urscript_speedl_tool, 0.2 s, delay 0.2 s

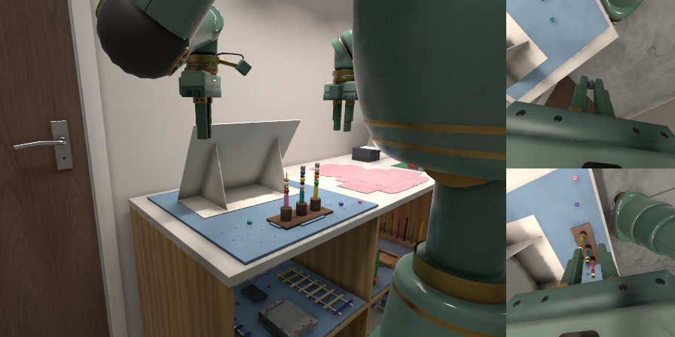R 252 73 838, 0 100 0, 56 0 -83, 26. L -103 67 621, 0 100 0, -17 0 -99, 12. Base. Camera 1142, 0 23 97, 100 0 0

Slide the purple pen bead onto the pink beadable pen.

speedl(in_tool([0.000, 0.000, 0.000, 0.00, 0.00, 0.00]), a=5) # right
rq_move(196) # right
speedl(in_tool([0.000, 0.000, 0.000, 0.00, 0.00, 0.00]), a=5) # left
rq_move(233) # left
set_base([0.026, -0.040, 0.11])
